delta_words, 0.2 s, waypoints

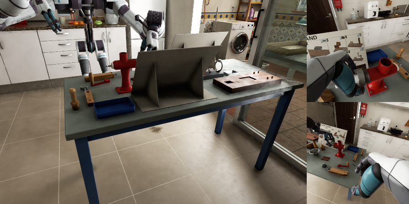R -563 147 1187, 29 94 20, 38 8 -92, 46, tips 22 25 153, 34 91 155, 9 91 155. L -56 293 1013, -42 90 -8, -40 -10 91, 32, tips 22 -21 153, 22 -91 154, 9 -56 78. Base. Camera 1230, 1 47 88, 100 -1 0

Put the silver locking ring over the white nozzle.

R right 0 tipaway 0 open 1t500500500i500500500m500500500 L left 4 down 1 near 2 tipnear 1 close 16t503465492i505533491m500500500 B500499500
